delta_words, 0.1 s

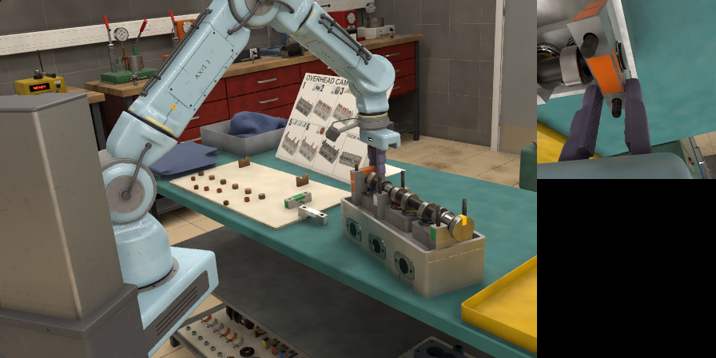R 202 386 1186, 1 100 0, -34 1 94, 23. Base. Camera 535, -3 32 95, 100 9 0

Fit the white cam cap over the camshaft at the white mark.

R up 6 open 10 B500500500
